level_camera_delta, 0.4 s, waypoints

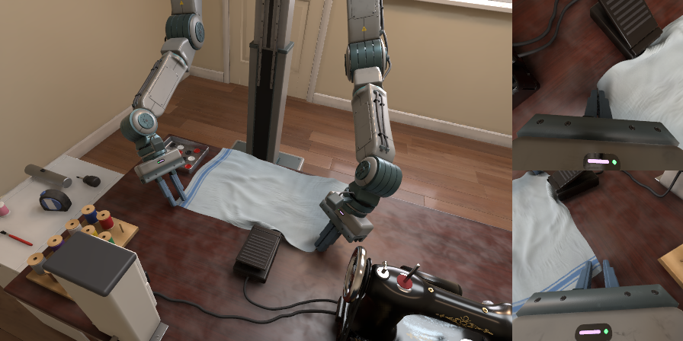R -175 581 512, 46 75 -48, -73 0 -69, 20. L 184 581 386, -39 90 -18, -42 0 91, 2. Camera 597, 4 68 74, 100 -5 0

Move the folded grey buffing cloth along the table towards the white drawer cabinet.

R506504506500500501480 L501504501501500500498
